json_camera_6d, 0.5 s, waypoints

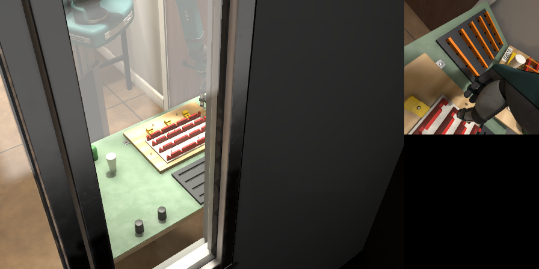R 26 -128 1950, -18 95 24, 78 0 62, 22, tips 15 16 124, 22 54 123, 4 52 122. Base. Camera 1257, 1 -75 -66
{"arm": {"position": [0.026, -0.128, 1.950], "rotation": [-0.592, -0.299, 0.748, 0.785, -0.004, 0.620], "gripper": 0.022, "thumb": [0.015, 0.016, 0.124], "index": [0.022, 0.054, 0.123], "middle": [0.004, 0.052, 0.122]}, "base": [0.000, 0.000, 0.000]}

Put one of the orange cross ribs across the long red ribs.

{"arm": {"position": [0.047, -0.142, 1.966], "rotation": [-0.592, -0.308, 0.745, 0.785, -0.011, 0.619], "gripper": 0.019, "thumb": [0.015, 0.016, 0.124], "index": [0.021, 0.047, 0.121], "middle": [0.004, 0.051, 0.122]}, "base": [0.000, 0.000, 0.000]}
